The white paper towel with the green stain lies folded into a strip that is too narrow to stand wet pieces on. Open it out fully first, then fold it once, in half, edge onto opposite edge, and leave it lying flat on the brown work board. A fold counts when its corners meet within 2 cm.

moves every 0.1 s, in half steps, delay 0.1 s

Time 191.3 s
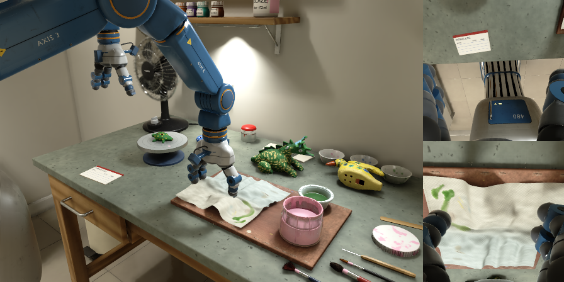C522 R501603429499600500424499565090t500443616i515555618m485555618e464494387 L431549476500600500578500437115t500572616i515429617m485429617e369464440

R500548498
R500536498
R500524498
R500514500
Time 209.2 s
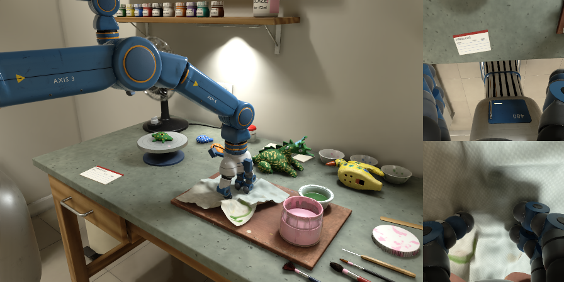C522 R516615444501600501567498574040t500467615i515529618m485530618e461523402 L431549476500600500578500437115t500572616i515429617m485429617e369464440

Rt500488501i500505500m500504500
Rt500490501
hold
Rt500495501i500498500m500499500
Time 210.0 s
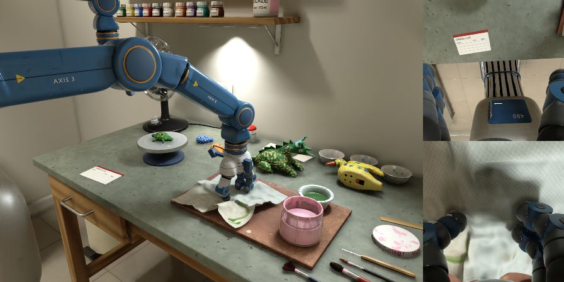C522 R516615443501600500567499574048t500461615i515532618m485532617e461524402 L430549476500600500578500437115t500572616i515429617m485429617e369464440

hold
hold
R497510496502500500500
R497510494i500502500m500502501
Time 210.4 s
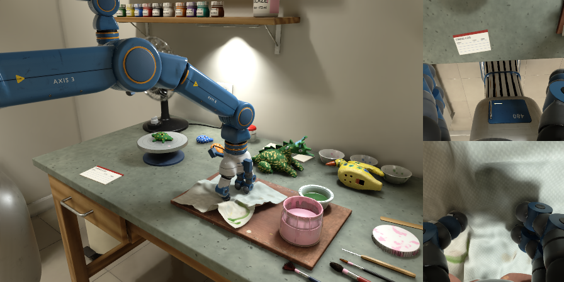C522 R516615443501600500567499574048t500461615i515532618m485531617e461524402 L430549476500600500578500437115t500572616i515429617m485429617e369464440

R497512494502500498500t500499501i500505500m500506501
R495512495t500499501i500506500m500506500
R495512495t500495501i500507500m500509500
R497512494t500496502i500503500m500506500
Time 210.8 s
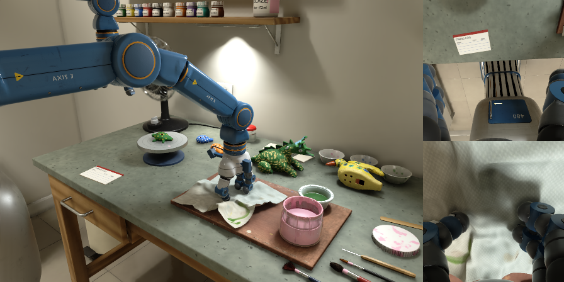C522 R515615443501600501567498574048t500463615i515535618m485534618e461522402 L430549476500600500578500437115t500572616i515429617m485429617e369464440

R495512493t500490502i500506500m500507500
Rt500492502i500502500m500502500
R495512493t500485502i500506500m500505500
R494512491t500487502i500501500m499500500
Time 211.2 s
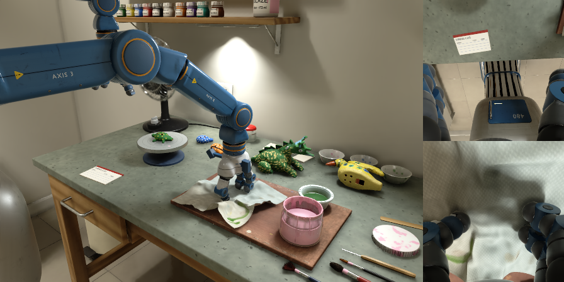C522 R515615442502600501567498574054t500464615i515540618m485540617e461520402 L431549476500600500578500437115t500572616i515429617m485429617e369464440

R492512489t500480501i500506500m500505500
R492514489500500502500t500485500i500501500m500501500
R492514489t500480499i500506500m500506500
Rt500482498
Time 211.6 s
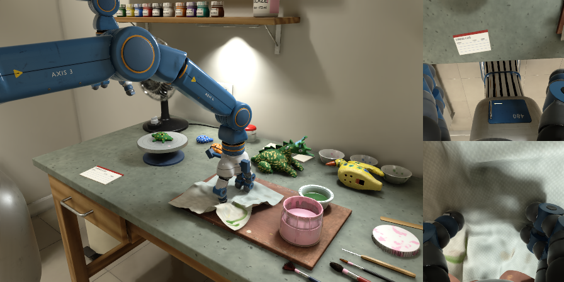C522 R514615442501600501567498575065t500455616i515543618m485543617e461519401 L430549476500600500578500437115t500572616i515429617m485429617e369464440

Rt500484498
Ri500504500
Rt500496499m500503500
R499510496498500500500t500503501i500498500m500498500
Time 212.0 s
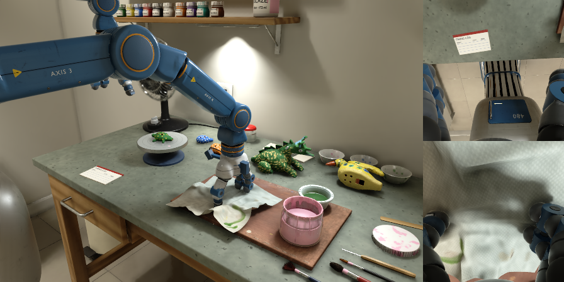C522 R513615441501600502567498575084t500440615i515546617m485546617e461518401 L430549476500600500578500437115t500572616i515429617m485429617e369464440

Rt500506502
Rt500507501
Rt500506501
hold
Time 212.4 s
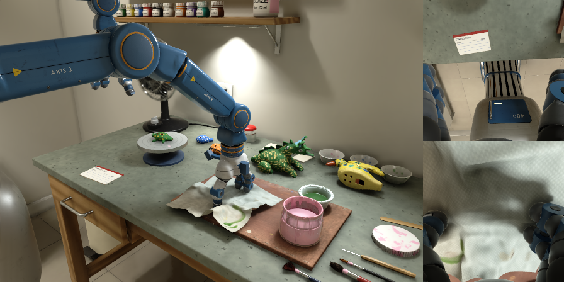C522 R513615441502600502566498575084t500440615i515546617m485546617e461518401 L430549476500600500578500437115t500572616i515429617m485429617e369464440

hold
R500510498
R502510500i500499500m500499500
R502510502t500503501i500505501m500505501
R502510502t500504500i500507500m500507500
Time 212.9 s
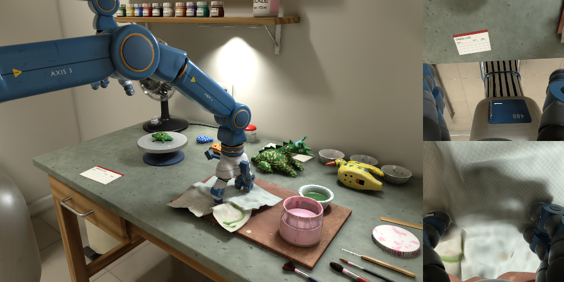C522 R513615441501600501566498575081t500442615i515546617m485546617e461519401 L430549476500600500578500437115t500572616i515429617m485429617e369464440

R505510503t500498500i500513500m500513500
R507510505t500503501i500509500m500509500
R505510505t500498501i500515499m500514499
R505510503t500502501i500511499m500510499
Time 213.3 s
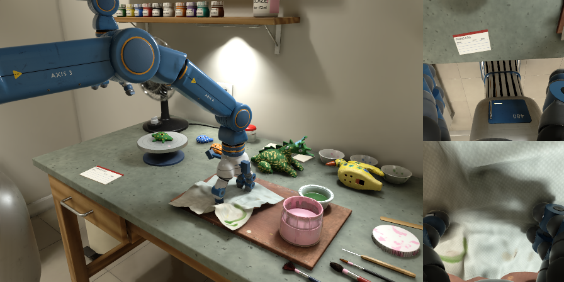C522 R514615442502600502567498575087t500441615i515551617m485551618e461520401 L430549476500600500578500437115t500572616i515429617m485429617e369464440

R505510505t500496501i500517498m500516498
R505510505t500499501i500512499m500510499
R505510505t500493500i500518497m500512498
R505510503t500496500i500504499m500502500
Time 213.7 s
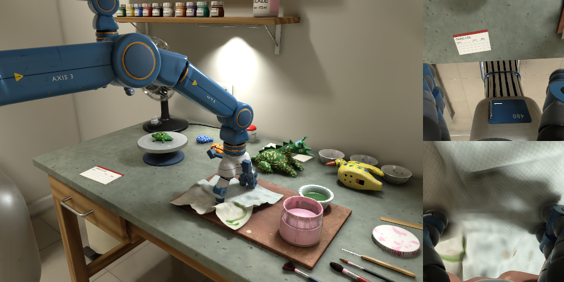C522 R515615443501600501567499575102t500438616i515563617m485563617e461523402 L430549476500600500578500437115t500572616i515429617m485429617e369464440

R502508502t500491500i500503501m500503501
R502508502i500498501m500499501
R502510502t500491497i500502501m500503501
R502510500t500493496
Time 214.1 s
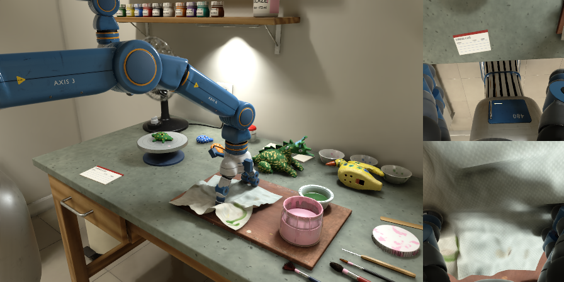C522 R516615444501600501566499575115t500431617i515569617m485568617e461525402 L431549476500600500578500437115t500572616i515429617m485429617e369464440

hold
Rt500498498
Rt500501500
R500506500t500503502
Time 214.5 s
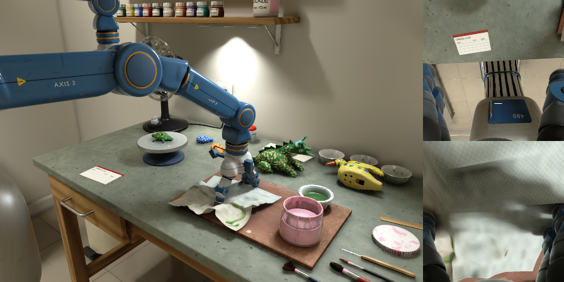C522 R516616444501600501567499575115t500426614i515571617m485570617e461526402 L430549476500600500578500437115t500572616i515429617m485429617e369464440

Rt500505503
Rt500508504m499501500
Rt500510505
R502504500t500511505
R502498502t500511505
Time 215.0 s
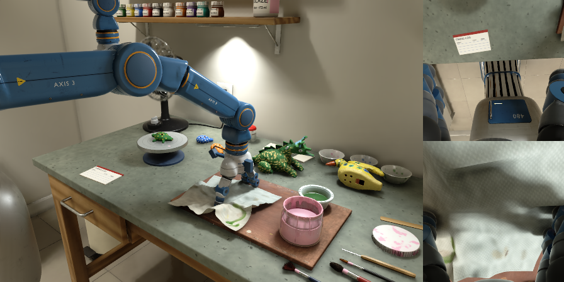C522 R516616444501600501566499575115t500428615i515571617m485571618e461526402 L430549476500600500578500437115t500572616i515429617m485429617e369464440

R502490502t500506503i500496500m500497499
R499474496t500500501i500491500m500491500
R492462491t500496498i500487500m500488499
R488458490t500495498i500488500m500490499
